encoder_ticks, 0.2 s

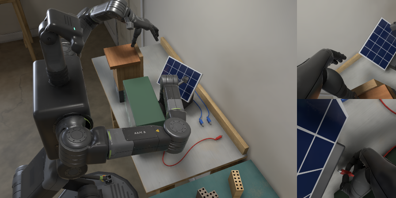R joints 80 3 -92 80 -98 81 -31, 419 130 36, -23 64 -74, 22 -70 -68, 2, tips 18 34 106, 18 57 108, 6 44 67, -10 41 60, -21 40 54. L joints 84 69 -43 131 73 -105 54, 386 307 316, 6 9 -99, -99 -8 -7, 96, tips 15 12 123, 21 -106 124, 4 -106 125, -13 -107 122, -28 -104 102. Torso joints 290. Base. Camera 92 -760 1049, 20 68 -71, 96 -28 0
2959,2077,1005,2955,934,2975,1693,2,18,34,106,18,57,108,6,44,67,-10,41,60,-21,40,54,3004,2834,1554,3538,2882,850,2662,96,15,12,123,21,-106,124,4,-106,125,-13,-107,122,-28,-104,102,290,0,0,2048

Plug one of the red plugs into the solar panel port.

2959,2077,1005,2955,934,2975,1693,0,18,36,105,19,54,107,6,44,67,-10,42,59,-21,40,54,3004,2834,1554,3538,2882,850,2663,96,15,12,123,21,-106,124,4,-106,125,-13,-107,122,-28,-104,102,290,0,0,2048
